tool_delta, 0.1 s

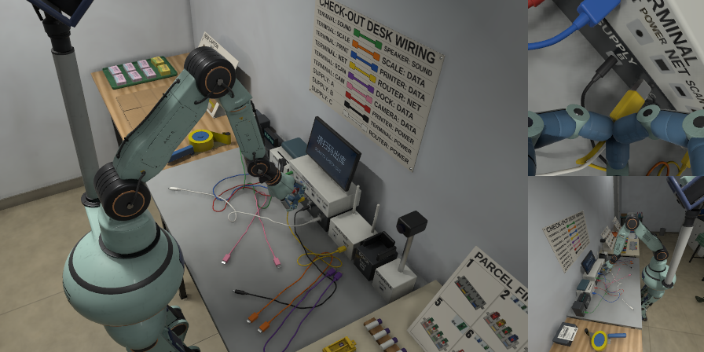R 110 1013 1097, 52 83 18, 66 -26 -70, 1, tips 0 -11 132, 7 2 129, -6 5 133. Base. Camera 1112, 0 63 77, 100 0 0

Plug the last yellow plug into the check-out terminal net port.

R501500502500500500499t500504497i498500499m506495495 B500500500
